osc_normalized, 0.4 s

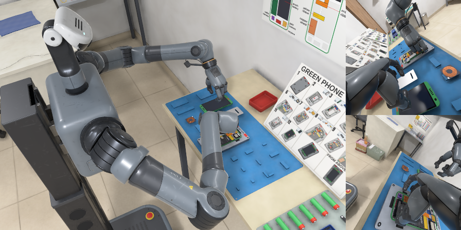R 467 -37 20, -4 0 -100, 14 99 0, 23, tips 17 19 107, 26 74 109, 6 44 75, -13 40 66. L 582 124 87, 0 0 -100, -11 99 0, 22, tips 17 -19 108, 26 -73 110, 6 -44 75, -13 -40 67. Base. Camera 72 -787 981, 23 69 -69, 91 -41 -11

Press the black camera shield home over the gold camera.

[-0.005, -0.001, 0.093, -0.004, 0.000, 0.001, 0.51, 0.000, 0.000, 0.000, 0.000, 0.000, 0.000, 0.000, 0.000, 0.000, 0.000, 0.000, 0.000, 0.000, 0.000, 0.000, 0.000, 0.000, 0.000, 0.53, 0.000, 0.000, 0.000, 0.000, 0.000, 0.000, 0.000, 0.000, 0.000, 0.000, 0.000, 0.000, 0.000, 0.000, 0.000]
